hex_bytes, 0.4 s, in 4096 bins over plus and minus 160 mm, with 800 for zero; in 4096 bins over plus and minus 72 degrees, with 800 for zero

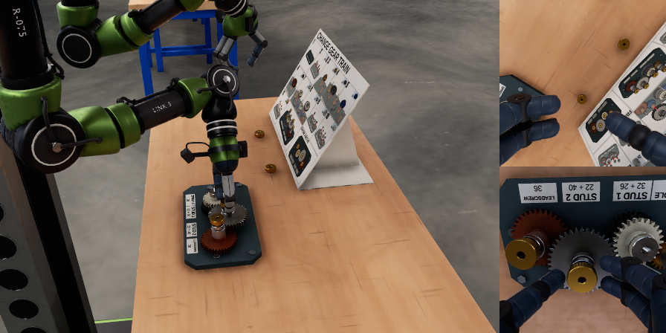R -61 613 842, 0 100 -1, -19 1 98, 33, tips 0 -26 145, 12 24 146, -12 24 146. L -29 447 1157, 0 100 0, 80 0 61, 38, tips 0 28 130, 12 -27 130, -12 -27 131. Base. Camera 698, -1 53 85, 100 2 0

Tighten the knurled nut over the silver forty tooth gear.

8017F28088017ED3AFBD3800800800800800800800800800804802801800800800B45800800800800800800800800800800800800
